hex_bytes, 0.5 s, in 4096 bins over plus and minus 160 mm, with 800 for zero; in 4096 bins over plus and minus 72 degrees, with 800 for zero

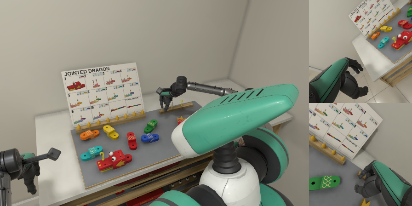R 87 620 950, -2 100 2, -43 -3 90, 10, tips 15 29 125, 15 65 125, 6 43 74, -10 40 66, -21 39 60. L -334 554 408, 0 100 0, 40 0 -92, 49, tips 15 -15 125, 24 -79 126, 6 -78 125, -10 -40 66, -21 -39 60. Base. Camera 726, 3 53 85, 100 -6 0

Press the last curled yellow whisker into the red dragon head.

270AB985C8137FB7DDE618008008008008008008008008008008008008008008008008008008008008007D9800800800800800800800800800800800800800800800800800800
